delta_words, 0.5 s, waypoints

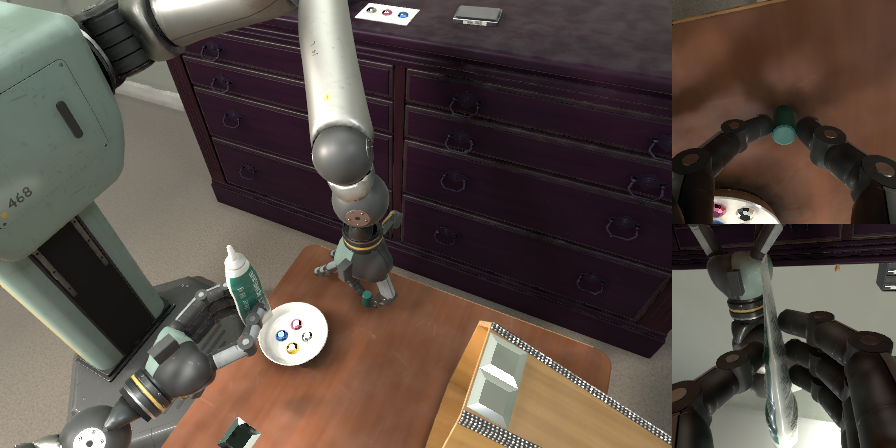R -170 535 337, 67 -1 75, -75 1 67, 11, tips 0 -21 144, 23 5 145, 0 7 146, -23 9 147. L -2 671 432, 1 100 0, 73 -1 -68, 15, tips 0 17 145, 23 -100 131, 0 -15 146, -23 -98 133. Camera 698, -6 75 66, 100 8 0

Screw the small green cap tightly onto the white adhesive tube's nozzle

R right 0 close 11t500509497i500495497m500495498r500493497 L right 0 close 15t500495498i500510508m500508497r500505504
